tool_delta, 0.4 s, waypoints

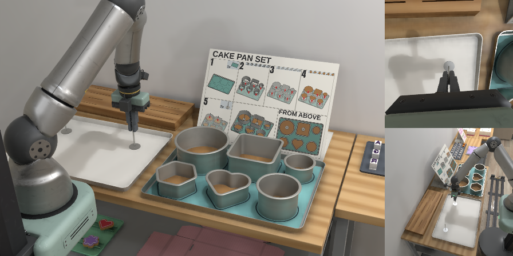R -216 821 1474, 0 100 0, 93 1 -37, 4. Base. Camera 1736, -2 49 87, 100 3 0

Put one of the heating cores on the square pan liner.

R499501494500500500496 B500500500
